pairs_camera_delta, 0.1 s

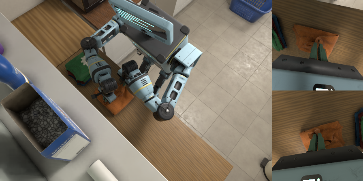R -193 56 1170, -24 40 88, -66 -73 15, 5. L -83 -45 1215, -23 40 89, 67 73 -15, 6. Base. Camera 2134, 2 -39 -92

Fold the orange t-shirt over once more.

R: position x=-2 y=-1 z=+2 rotation rx=-0.5 ry=+0.6 rz=-0.2 grip=+2 | L: position x=-2 y=-2 z=+2 rotation rx=-0.4 ry=+0.3 rz=-0.1 grip=+1 | base forward=+0 left=+0 turn_left=+0.0
